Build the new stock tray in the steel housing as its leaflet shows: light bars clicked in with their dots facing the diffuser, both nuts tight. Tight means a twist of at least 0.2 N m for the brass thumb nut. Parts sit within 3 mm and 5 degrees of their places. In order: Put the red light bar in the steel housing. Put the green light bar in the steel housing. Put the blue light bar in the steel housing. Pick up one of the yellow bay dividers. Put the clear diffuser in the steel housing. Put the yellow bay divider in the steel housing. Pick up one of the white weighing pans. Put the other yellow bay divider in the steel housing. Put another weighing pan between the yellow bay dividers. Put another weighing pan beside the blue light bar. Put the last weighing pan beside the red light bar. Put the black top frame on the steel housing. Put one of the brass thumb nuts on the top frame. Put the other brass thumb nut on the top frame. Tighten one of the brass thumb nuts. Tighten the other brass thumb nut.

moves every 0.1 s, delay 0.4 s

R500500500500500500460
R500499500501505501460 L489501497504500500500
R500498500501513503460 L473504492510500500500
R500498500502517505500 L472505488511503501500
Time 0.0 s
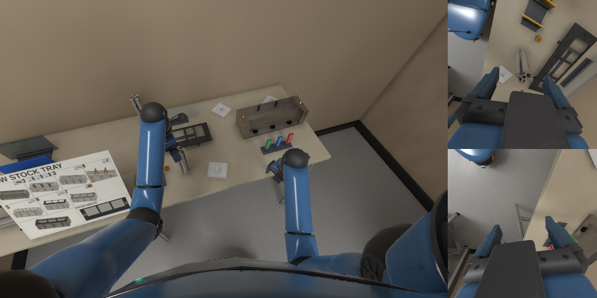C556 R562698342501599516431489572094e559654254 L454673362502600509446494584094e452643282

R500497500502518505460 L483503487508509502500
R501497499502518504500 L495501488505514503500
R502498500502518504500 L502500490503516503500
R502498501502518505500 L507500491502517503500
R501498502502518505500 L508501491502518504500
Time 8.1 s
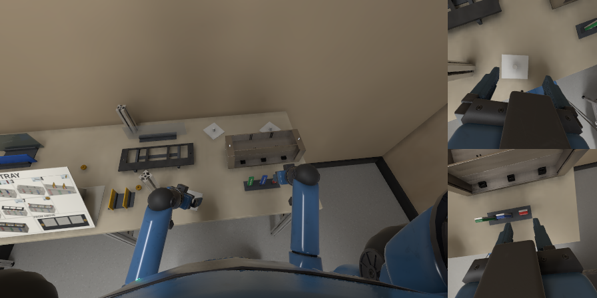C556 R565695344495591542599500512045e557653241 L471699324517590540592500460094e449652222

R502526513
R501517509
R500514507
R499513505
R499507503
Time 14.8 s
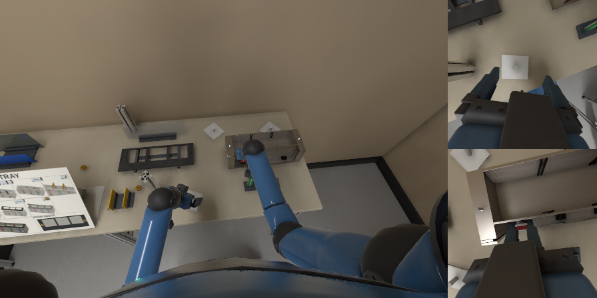C556 R529708377495590543599499513021e552650274 L471699324517590539592500460094e449652221

hold
hold
R500500500
hold
R500492496
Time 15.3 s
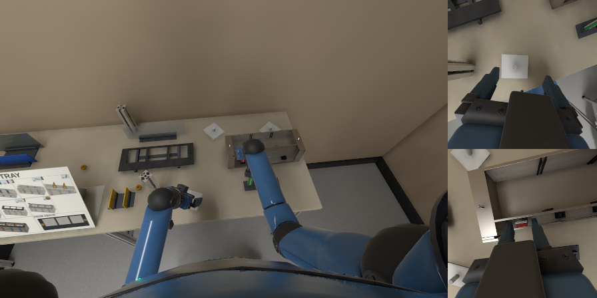C556 R529707378495590543599500513038e552650275 L471699324517590540592500460094e449652222

R501479490
R503473481500500500506
R504475473
R506481465500501500500
R508487457499501500500
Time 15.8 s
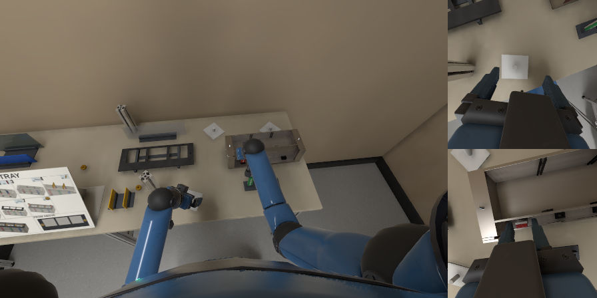C556 R529705376495590543599500513038e553651273 L471699324517590540592500460094e449652222

R509490453
R509491452
R508497458499501500500
R506506469
R504510482
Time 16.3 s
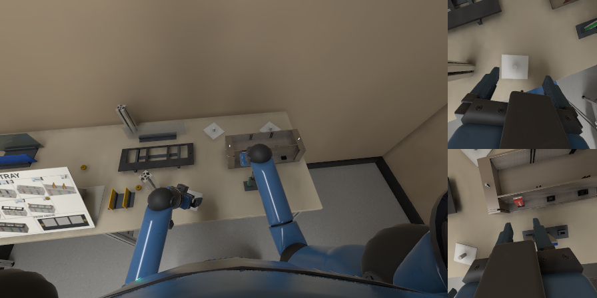C556 R533693355495590542599500512044e557654254 L471699324517590540592500460094e449652222

R501508493
R500505499
hold
hold
hold
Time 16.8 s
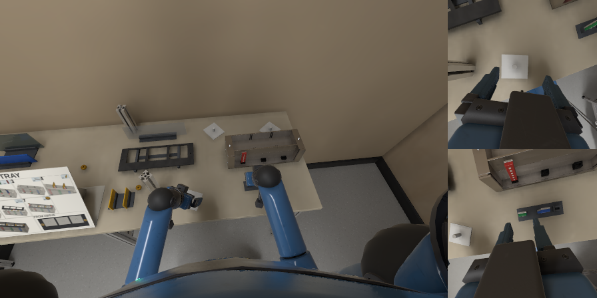C556 R536695341495591542599500512044e561653241 L471699324517590540592500460094e449652222

hold
hold
hold
R500513506
R500525512
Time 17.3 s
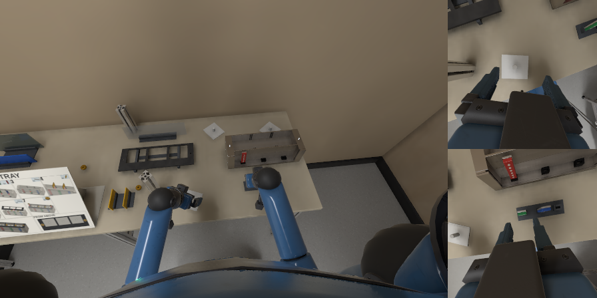C556 R536695341495591542599500512044e561653240 L471699324517590540592500460094e449652222

R499523512
R499516508
R500514506
R500512505
R499507503
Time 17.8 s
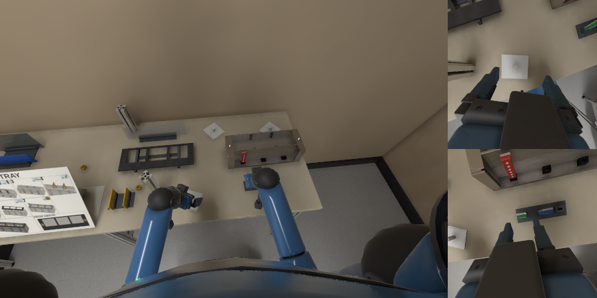C556 R536703345495591541599500512044e560654243 L471699324517590540592500460094e449652222

hold
hold
R500500499500500500460
R500500499500500500460
R500500500500500500460
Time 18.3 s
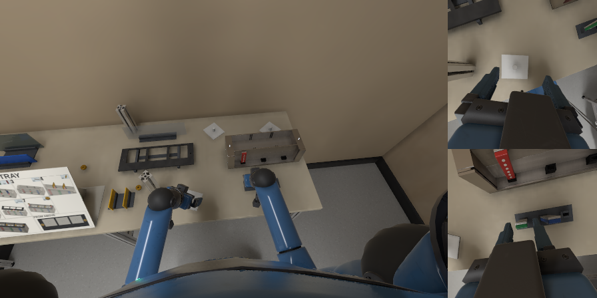C556 R536709347495591542599500512044e560654246 L471699324517590540592500460094e449652222

hold
hold
R500499500500500500469
hold
hold
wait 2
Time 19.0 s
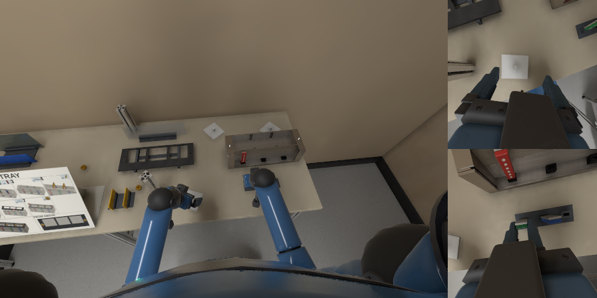C556 R536709347495591542599500512022e560654245 L471699324517590540592500460094e449652222

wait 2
R500491500
R501481500
R503478503
R506479508
R514483522
R522487535
R526489540
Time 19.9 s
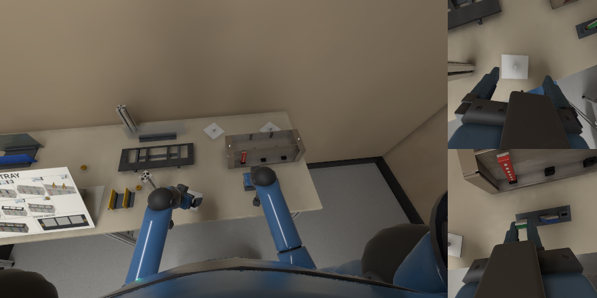C556 R536703347495591542599500512021e560654246 L471699324517590540592500460094e449652222

R526489541500499500500
R526490540
R525492538
R518502526
R510511514
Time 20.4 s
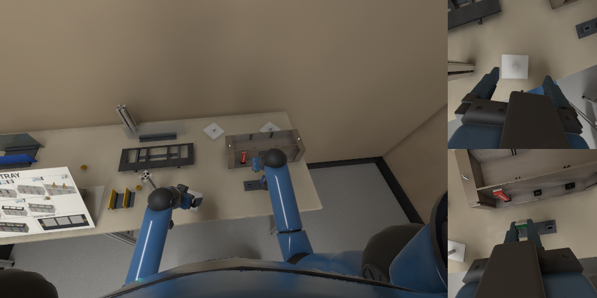C556 R546695363495591541599500512021e558653262 L471699324517590540592500460094e449652222

R504511505
R501506501
hold
hold
hold
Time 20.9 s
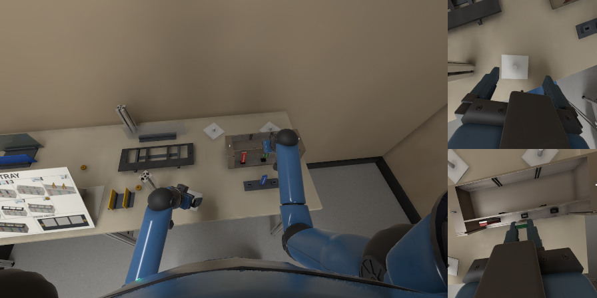C556 R556696378495591541599500513021e559651274 L470699324517590540592500460094e449652222

hold
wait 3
R499510504
R499519508
R499517507500499500500
R500512504
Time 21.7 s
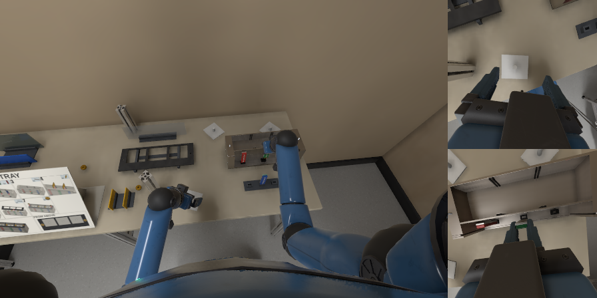C556 R556697378495591541599500513021e559651274 L471699324517590540592500460094e449652222

R500509501
R500507499
R500504499
hold
hold
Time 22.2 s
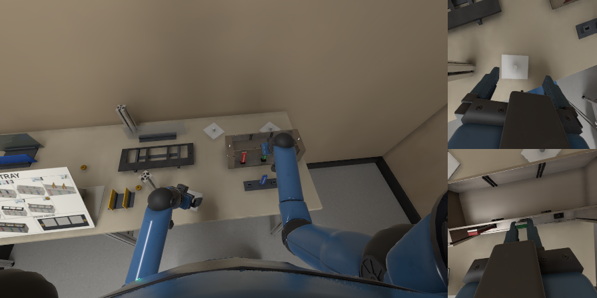C556 R556705381494591541599500514021e559650277 L471699324517590540592500460094e449652222

hold
R500504500
R500507500
R500509499
R500512499
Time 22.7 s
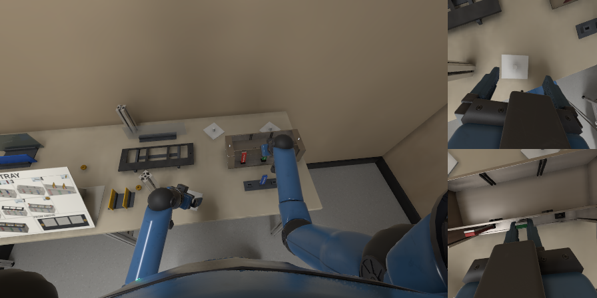C556 R556707381494591541599500514021e559650277 L471699324517590540592500460094e449652222

R500513499
hold
hold
R500506499
R500501499
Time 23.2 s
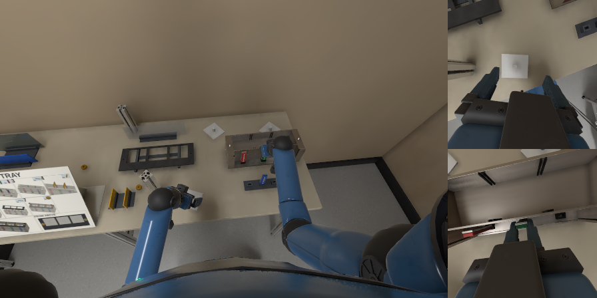C556 R556708382494590543599500513021e559650278 L471699325517590540592500460094e449653223

R500499500
R500498500
hold
hold
hold
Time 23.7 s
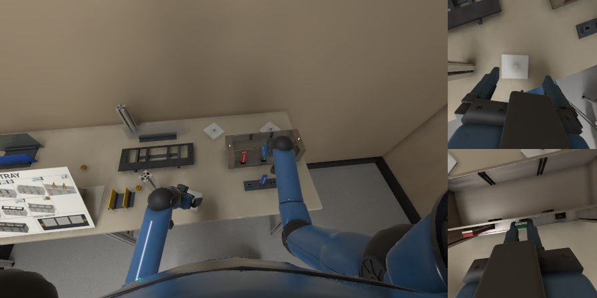C556 R556708380494591542599500514021e558650276 L470699324517590540592500460094e449652222

R500498500500500500517
hold
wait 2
R500499499
hold
hold
